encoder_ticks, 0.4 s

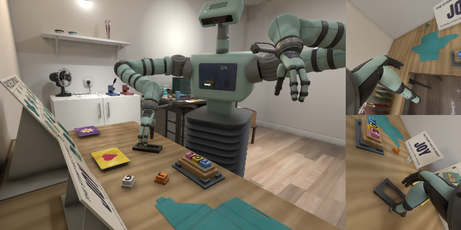R joints 78 60 -82 118 59 -70 94, 499 -122 38, 0 0 -100, 96 29 0, 63, tips 12 1 105, 18 77 105, 3 77 105. L joints 73 90 -42 135 112 -119 128, 440 291 241, 0 0 -100, -90 -43 0, 81, tips 13 10 103, 18 -89 104, 3 -90 105. Torso joints 204. Base. Camera 992 272 290, -84 -49 -24, -51 86 3
2940,2730,1110,3395,2724,1250,3120,63,12,1,105,18,77,105,3,77,105,2882,3068,1575,3584,3317,700,3502,81,13,10,103,18,-89,104,3,-90,105,204,0,0,2048

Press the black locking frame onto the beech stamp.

2917,2719,1106,3377,2693,1269,3109,63,12,1,105,18,77,105,3,77,105,2882,3068,1575,3584,3317,700,3501,81,13,10,103,18,-89,104,3,-90,105,204,0,0,2048
